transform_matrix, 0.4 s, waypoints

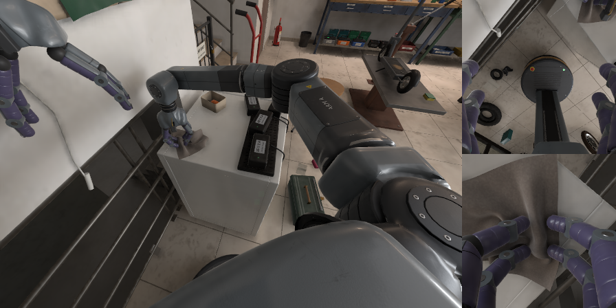R 706 -83 868, 0 0 -100, 16 99 0, 21, tips 22 -20 176, 22 20 176, -22 21 176, -22 -21 175. L 524 104 1216, 0 0 -100, 0 -100 0, 151, tips 22 88 176, 22 -88 176, -22 -88 176, -22 88 176. Head -28 50. Camera 117 -36 1424, 56 -30 -77, -47 -88 0
right matrix: -0.987 0.162 0.003 0.706 0.162 0.987 0.004 -0.083 -0.002 0.004 -1.000 0.868; gripper: 0.021; thumb: 0.022 -0.020 0.176; index: 0.022 0.020 0.176; middle: -0.022 0.021 0.176; ring: -0.022 -0.021 0.175
left matrix: 1.000 0.001 0.001 0.524 0.001 -1.000 -0.001 0.104 0.001 0.001 -1.000 1.216; gripper: 0.151; thumb: 0.022 0.088 0.176; index: 0.022 -0.088 0.176; middle: -0.022 -0.088 0.176; ring: -0.022 0.088 0.176
head: -0.493 0.880

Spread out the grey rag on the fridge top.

right matrix: -0.988 0.154 0.009 0.706 0.154 0.988 0.002 -0.084 -0.009 0.003 -1.000 0.866; gripper: 0.009; thumb: 0.022 -0.014 0.176; index: 0.022 0.013 0.176; middle: -0.022 0.015 0.176; ring: -0.022 -0.016 0.176
left matrix: 1.000 0.001 0.001 0.525 0.001 -1.000 0.000 0.104 0.001 0.000 -1.000 1.216
